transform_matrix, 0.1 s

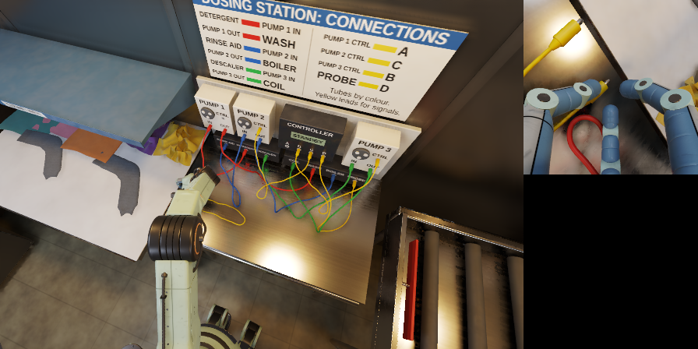R 496 366 941, -1 62 -79, 86 40 31, 23, tips 0 -20 147, 17 10 146, -17 10 147. Base. Camera 199 -141 1909, 44 20 -88, 38 -93 -2
matrix: -0.504 0.864 -0.006 0.496 0.678 0.399 0.617 0.366 0.535 0.307 -0.787 0.941; gripper: 0.023; thumb: 0.000 -0.020 0.147; index: 0.017 0.010 0.146; middle: -0.017 0.010 0.147
base: 0.000 0.000 0.000

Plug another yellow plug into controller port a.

matrix: -0.503 0.864 -0.006 0.494 0.678 0.399 0.617 0.366 0.536 0.307 -0.787 0.930; gripper: 0.024; thumb: 0.000 -0.020 0.146; index: 0.016 0.009 0.146
